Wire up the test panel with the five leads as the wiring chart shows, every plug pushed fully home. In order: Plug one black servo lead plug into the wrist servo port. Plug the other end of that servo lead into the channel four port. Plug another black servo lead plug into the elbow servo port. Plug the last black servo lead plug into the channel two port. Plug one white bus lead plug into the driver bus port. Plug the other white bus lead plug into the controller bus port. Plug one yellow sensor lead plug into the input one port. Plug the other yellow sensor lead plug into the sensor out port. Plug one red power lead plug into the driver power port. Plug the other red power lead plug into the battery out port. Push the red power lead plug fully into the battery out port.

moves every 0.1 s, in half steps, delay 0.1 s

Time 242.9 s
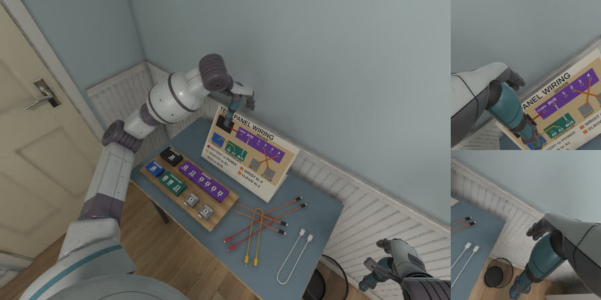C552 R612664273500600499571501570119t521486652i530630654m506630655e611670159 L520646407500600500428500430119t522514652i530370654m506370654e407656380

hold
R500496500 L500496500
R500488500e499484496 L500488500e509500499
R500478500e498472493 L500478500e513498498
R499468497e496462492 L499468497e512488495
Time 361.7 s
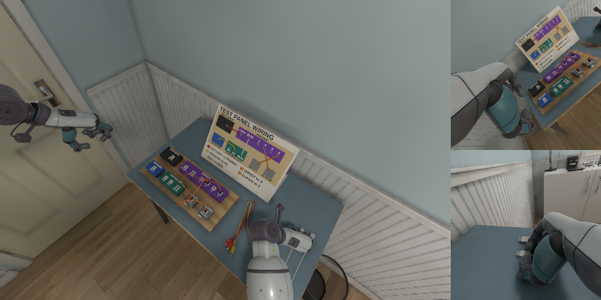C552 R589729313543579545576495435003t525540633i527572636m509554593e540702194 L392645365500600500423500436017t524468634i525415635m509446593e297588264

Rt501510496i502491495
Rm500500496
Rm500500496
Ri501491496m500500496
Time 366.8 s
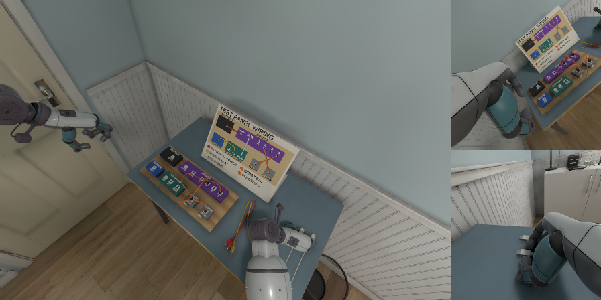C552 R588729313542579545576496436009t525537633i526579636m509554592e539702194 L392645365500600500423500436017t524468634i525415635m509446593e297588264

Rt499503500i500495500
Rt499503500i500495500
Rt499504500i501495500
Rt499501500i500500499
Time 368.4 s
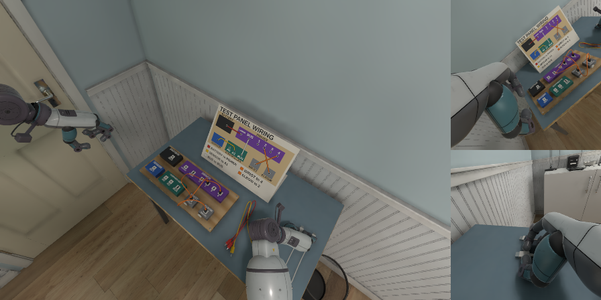C552 R589729313542579545576496436001t525541633i532570636m509554581e539702194 L392645365499600500423499436017t524468634i525415635m509446593e297588264

R503456499500498500500t504510496i500489494e516496503
R503442497t505510496i502490494m500501498e516496503
R503424497500496500500m500501500e495502509
R506404500503494499500t503511495i502489494e481504513
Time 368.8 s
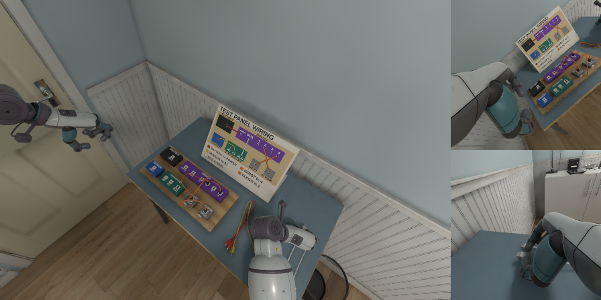C552 R589719313542579545577496436003t524540634i527570637m509556578e542701195 L392645365500600500423499436017t524468634i525415635m509446593e297588264

R505398497503488499500e477506507
R505394497503480497500t502513494i502488493e487504502
R506396495503478497500t502515493i503486492e513498500
R507396498505478497500t502517491i503484490e535492500
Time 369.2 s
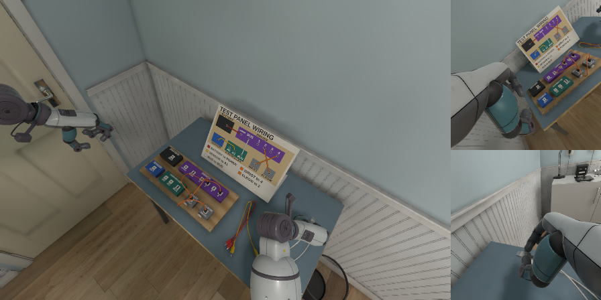C552 R590697313537578550583496444003t525540634i527570636m509556578e538702196 L392645365500600500423500436017t524468634i525415635m509446593e297588264

R508396500505478497500t503519490i504483489e546488506
R508398502505478497500t503518491e548486513
R508398507505478497500t502513494i499487492m500500499e550484522
R511398512505476497500t503510496i502490495e551482532
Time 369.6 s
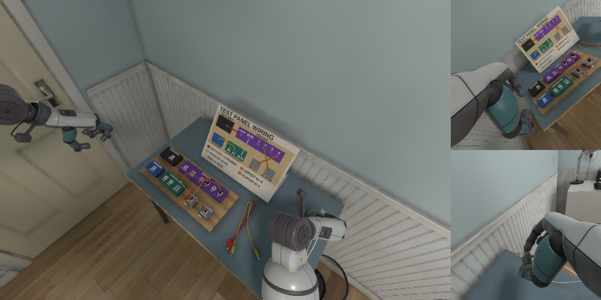C552 R591674313530575559591497459003t524540634i527570637m509556578e547700198 L392645365500600500423500436017t524468634i525415635m509446593e297588264

R514400521506476500500t502510495e553480544
R517402526506478500500e554476554
R520402529504478499500e554472563
R518402529504478499500t501511495i502490494m500500501e551468564
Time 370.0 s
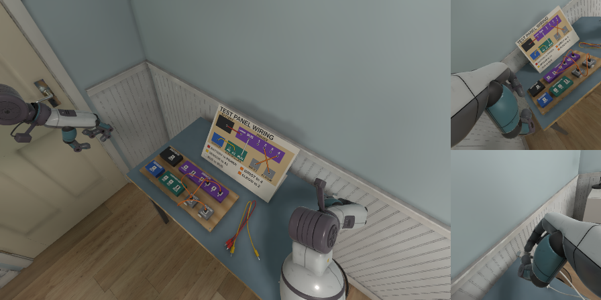C552 R593652318519573566597497475003t525540634i527570637m509556577e559695208 L392645365500600500423500436017t524468634i525415635m509446593e297588264

R515400526506480500500t502513494i503488493e551464566
R513398519506480500500t502515493i503486492e548460567
R510398514504480499500t502511495i502490494e546456569
R505396510504480499500t501510495e550448568
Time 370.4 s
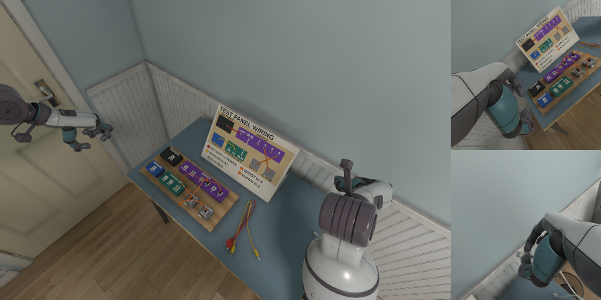C552 R596630324509570571600497490003t525540634i529570637m509556578e570687223 L392645365499600500423499436017t524468634i525415635m509446593e297588264

R498396506504480501500e559440558
R491400501504480501500t502511495e553440560
R488408498504482501500t502513494i501488493e544442553
R482424499504484501500t503515493i502486492e571432516
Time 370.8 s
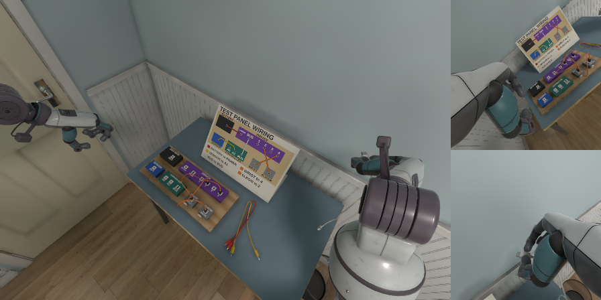C552 R596607325498568573600497505003t525540634i528570637m509556578e582675237 L392645365499600500423500436017t524468634i525415635m509446593e297588264

R475424499506484502500t502514493i502488492e602410481
R465420498504482501500t502516492i502486491e607394479
R454414500504480501500t503517491i501484489e590390494
R437420508505478504500t503519490i503482489e571394501
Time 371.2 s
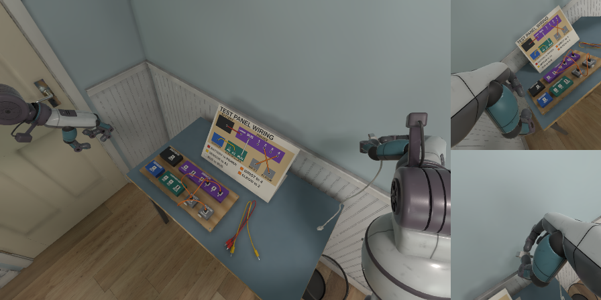C552 R590590325489566574598497517003t525540634i528570637m509556578e601656237 L392645365500600500423499436017t524468634i525415635m509446593e297588264

R423432518505476504500t503521489i504481488e560400502
R416446527505476504500e549404503
R413458530505476504500e540412506
R410468533505476504500e529420509
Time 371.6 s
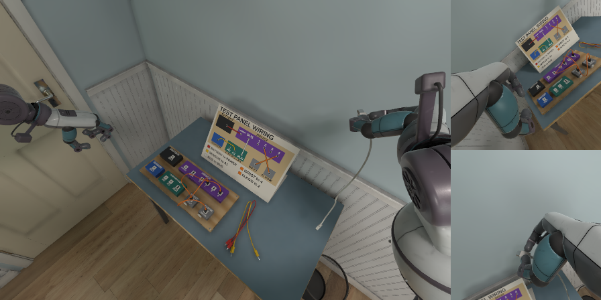C552 R574575329477564573595498532003t526540634i527570637m509556578e615633238 L392645365499600500423499436017t524468634i525415635m509446593e297588264

R407476536505476506500e521428513
R405482538505476506500e509442524
R404492539505476506500e488478546
R404494541505476506500e467506567
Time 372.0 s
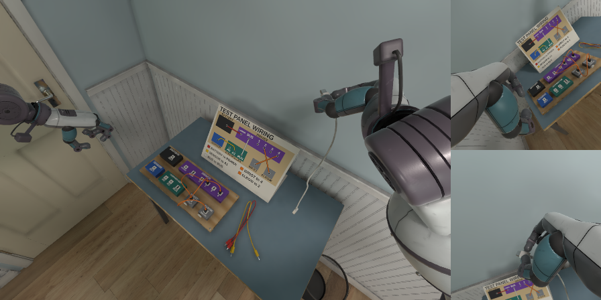C552 R553569336464562570588498547003t526540634i528570637m509556578e619616243 L392645364499600500423499436017t524468634i525415635m509446593e297588264

R415496539505478504500e463514564
R451498523t502519490i503483489
R486500506501496503500t502520489i503481488
hold
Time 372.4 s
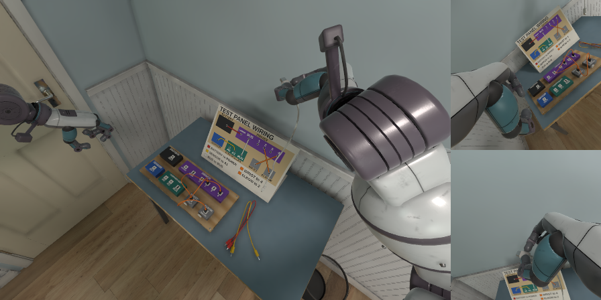C552 R536568343454559566581499558003t526540634i528570637m509556578e613617255 L392646365499600500423499436017t524468634i525415635m509446593e297588264

Rt502516492i502485491m500500499
Rt502512494i501489493
Rt502510495i501491495
R499502504
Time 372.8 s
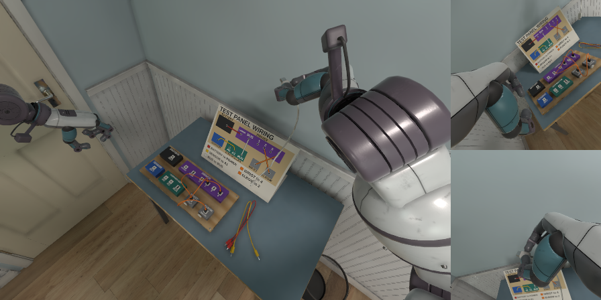C552 R536568343453558566581500559003t526540634i527570637m509556578e613617255 L392645364499600500423500436017t524468634i525415635m509446593e297588264

Rm500500501 L497502501
R500500500
R500500500
hold
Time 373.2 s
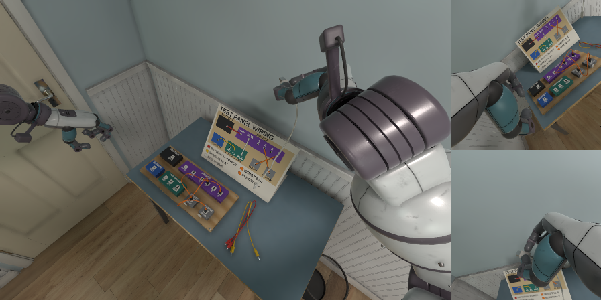C552 R536568343453558566581500559003t526540634i527570637m509556578e613617255 L392645365499600500423499436017t524468634i525415635m509446593e297588264

hold
hold
hold
hold
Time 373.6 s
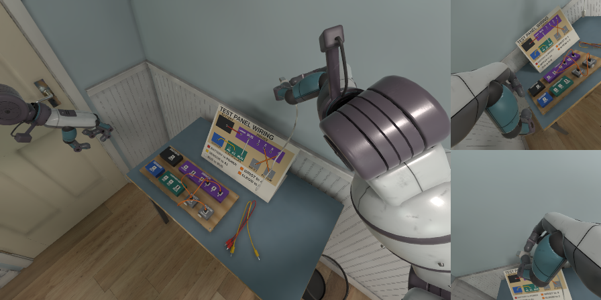C552 R536568343453558566581500559003t526540634i527570637m509556578e613617255 L392645365499600500423499436017t524468634i525415635m509446593e297588264

R461498517502490501500
R422496537503480503500
R403498550503478503500 L499502502
R403498550503478503500t501513494i502489494e451508564
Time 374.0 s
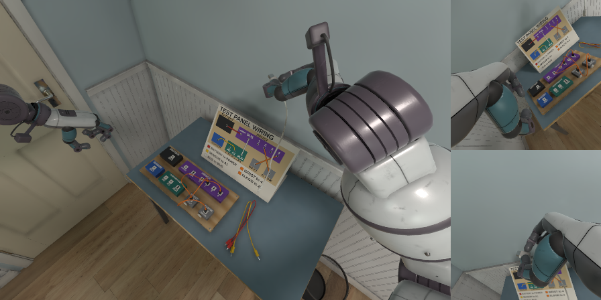C552 R528568347447557563576500565003t526540634i527570637m509556578e609619262 L392645364499600500423499436017t524468634i525415635m509446593e297588264

R408496547503478503500t501514493i502487493
R411494546503480505500t502516491i503486491
R411496546503486505500t502518491i503484490
R408498547t502520489i502482488
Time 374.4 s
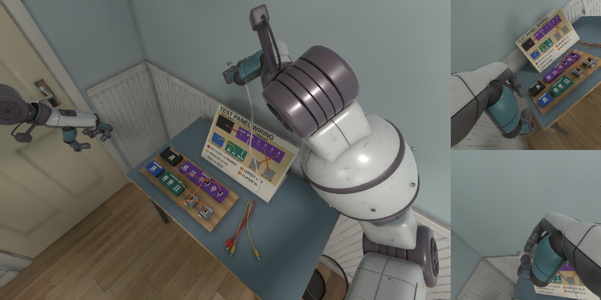C552 R507567357436555554565500576003t526540634i529570637m509556578e597620276 L392645365499600500423499436017t524468634i525415635m509446593e297588264

R407498551502498501500i500481487e434488563
R405498550e433484561
R407498549t503518490i503482488e427486559
R408498547t503521489i504481488e424488556
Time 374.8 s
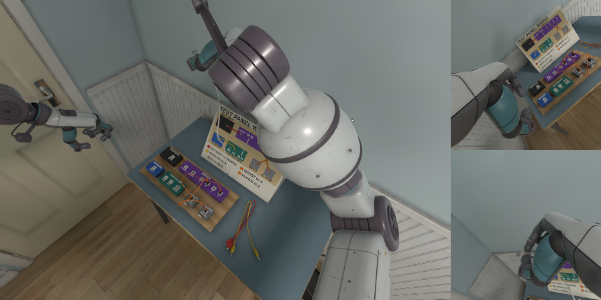C552 R486567368434554552562500578003t525540634i527570637m509556578e582618291 L392645365499600500423499436017t524468634i525415635m509446593e297588264

R408498547e424486550
R408500547e425486546
R407502549e424486542
R407504549e423486539
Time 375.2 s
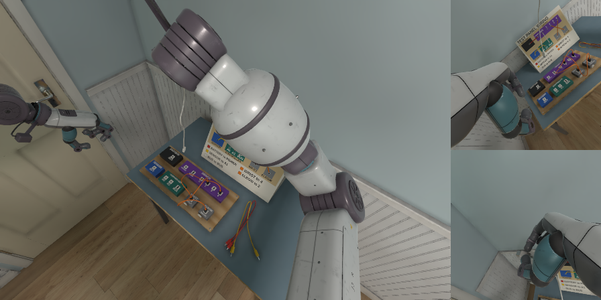C552 R466566379434554552562500578003t526540634i528570637m509556578e565614302 L392645365499600500423499436017t524468634i525415635m509446593e297588264

R408502547e439464534
R408504547e449452530
R410504548e439462527
R414510547e430482524
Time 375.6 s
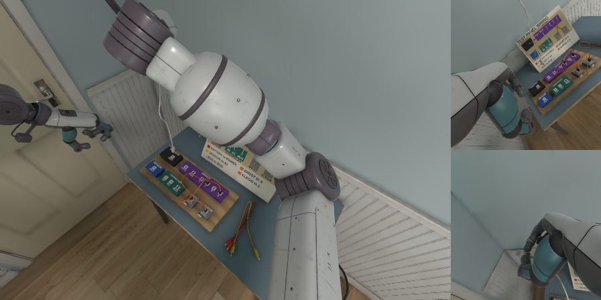C552 R445567389434554552562500578003t526540634i528570637m509556578e550607310 L392645365499600500423499436017t524468634i525415635m509446593e297588264

R422512543e433490519
R434512536e443492516 L499502497
R454506526e459496510 L498514485503500503500
R472506515e474500504 L499532468508498509500
